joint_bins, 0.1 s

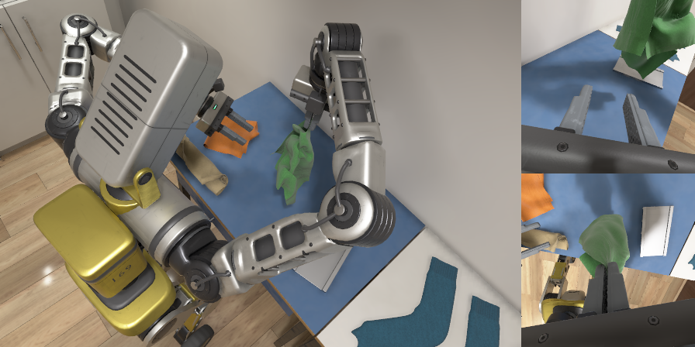R joints 148 30 -118 86 -43 100 30, 398 -154 1201, 0 0 -100, 31 -95 0, 2. L joints 96 57 -101 134 -118 20 28, 382 9 1017, 34 -84 -41, -93 -37 -3, 39. Torso joints 367. Base. Camera -84 -361 1789, 45 28 -85, 67 -73 11

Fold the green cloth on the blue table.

130 128 126 130 130 126 142 11 122 126 136 131 115 135 142 90 128 128 128 128
